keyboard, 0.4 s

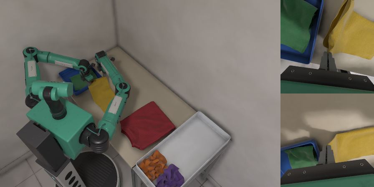R -296 1411 1292, 1 100 -1, 58 -1 -82, 2. L -416 1416 1199, 0 100 -1, 72 0 -69, 2. Base. Camera 1543, 0 79 61, 100 0 0

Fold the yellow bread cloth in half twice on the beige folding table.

R> d17 r16 s22 q1 x1 L> d12 r13 s18 e3 x2
